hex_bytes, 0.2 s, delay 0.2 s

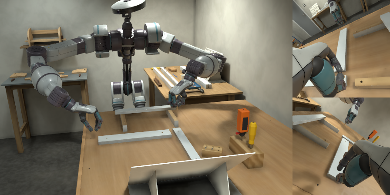R -305 617 1383, 19 98 3, 97 -20 16, 8, tips 22 44 154, 30 73 155, 6 72 154. L 162 573 1532, 1 100 -1, 84 0 54, 0, tips 24 -46 133, 27 -68 135, 9 -56 78. Base. Camera 1496, -1 31 95, 100 3 0

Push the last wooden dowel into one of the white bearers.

800800800800800800EE980080080080080080080080080089C814893806802938FFF800800800800800800800800800800800800
